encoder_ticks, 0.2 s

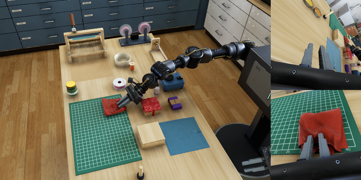R joints 96 2 -101 28 -35 -8 -70, 905 -123 840, 84 12 -53, 14 -99 0, 14. L joints 158 90 -131 131 -51 -11 -25, 511 423 929, 86 -27 -43, 4 -81 59, 16. Torso joints 474. Camera 1067 797 1816, -19 -71 -68, -97 26 0
3136,2068,895,2372,1647,1955,1257,14,3840,3077,553,3542,1464,1926,1762,16,474

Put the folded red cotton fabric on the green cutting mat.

3136,2069,895,2374,1647,1955,1257,11,3840,3077,553,3542,1464,1926,1762,16,474
